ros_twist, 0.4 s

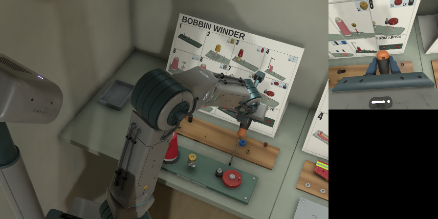R 516 -228 99, 52 -8 -85, -16 -99 0, 33. Base. Camera -419 -249 1046, 66 21 -72, 31 -95 1

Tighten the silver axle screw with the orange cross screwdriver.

twist: {linear: {x: -0.086, y: 0.011, z: 0.081}, angular: {x: 0.07, y: 0.42, z: 0.00}}
gripper: {position: 0.027}
cmd_vel: {linear: {x: 0.000, y: 0.000}, angular: {z: 0.000}}
